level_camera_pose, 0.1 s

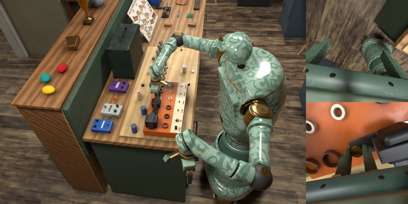R -67 1193 1158, 0 100 0, -33 0 -94, 24. L 60 1036 564, 0 100 0, -10 0 100, 110. Base. Camera 2079, -6 73 68, 100 8 0
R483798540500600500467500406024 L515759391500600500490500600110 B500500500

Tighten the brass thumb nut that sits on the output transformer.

R483798539500600500426500433012
